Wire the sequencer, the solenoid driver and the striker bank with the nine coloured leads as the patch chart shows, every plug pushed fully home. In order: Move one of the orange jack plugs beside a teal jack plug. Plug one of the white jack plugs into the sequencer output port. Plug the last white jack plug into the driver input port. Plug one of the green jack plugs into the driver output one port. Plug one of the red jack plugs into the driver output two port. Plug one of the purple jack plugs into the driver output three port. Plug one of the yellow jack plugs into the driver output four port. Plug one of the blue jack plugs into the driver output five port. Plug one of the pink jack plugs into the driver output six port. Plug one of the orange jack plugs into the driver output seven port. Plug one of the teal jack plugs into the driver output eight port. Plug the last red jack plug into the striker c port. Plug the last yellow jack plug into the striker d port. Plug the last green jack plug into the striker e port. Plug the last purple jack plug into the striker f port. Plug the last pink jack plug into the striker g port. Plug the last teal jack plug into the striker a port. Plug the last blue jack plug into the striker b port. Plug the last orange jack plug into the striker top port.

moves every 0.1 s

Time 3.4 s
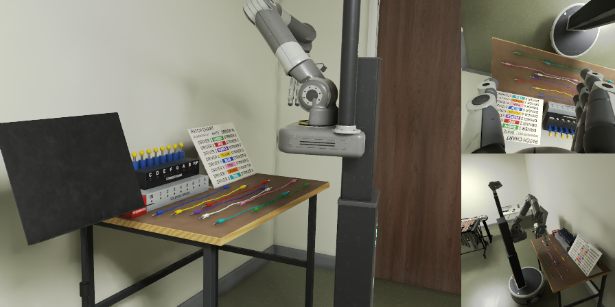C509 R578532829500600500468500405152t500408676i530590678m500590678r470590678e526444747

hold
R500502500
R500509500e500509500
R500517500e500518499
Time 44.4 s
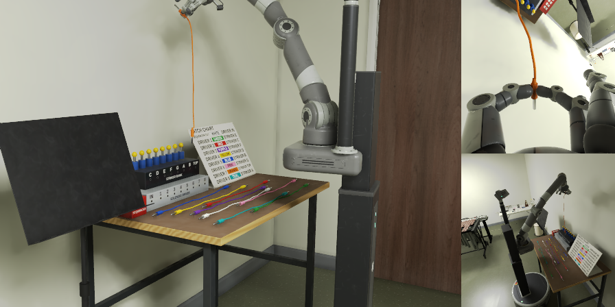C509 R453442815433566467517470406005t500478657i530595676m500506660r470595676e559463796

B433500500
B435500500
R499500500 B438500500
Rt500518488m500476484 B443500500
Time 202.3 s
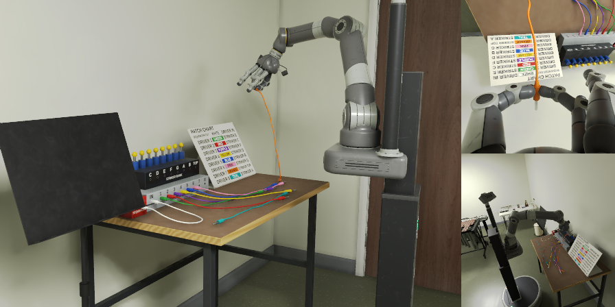C509 R527523875450587506451478415005t500483657i530595677m500510660r470595677e618460789

R470524470496499499500
R470526468495499498500
R477521474496499498500
R489510488
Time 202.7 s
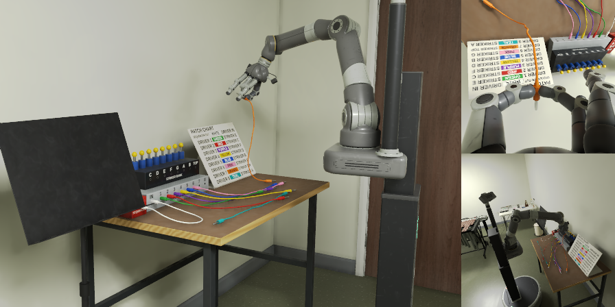C509 R516533863453588501452475416005t500483657i530595677m500510660r470595677e613460788

hold
hold
hold
hold
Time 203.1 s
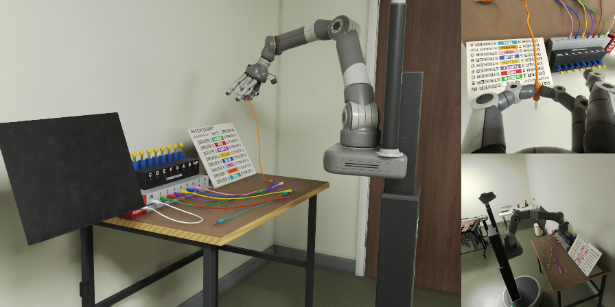C509 R516533863452588501452474416005t500483657i530595677m500510660r470595677e613460788

hold
hold
hold
R498502497
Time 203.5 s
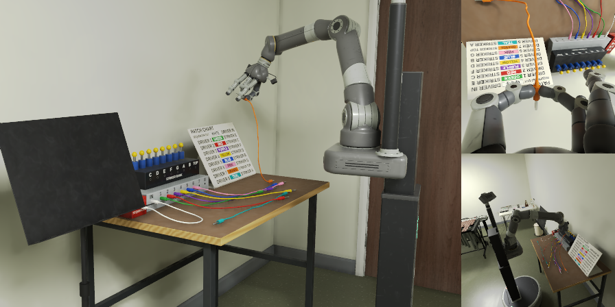C509 R516533863452588501452474416005t500483657i530595677m500510660r470595677e613460788

R486514485498500500500
R474528471495499499500
R469537464494498498500
R470539463494498498500
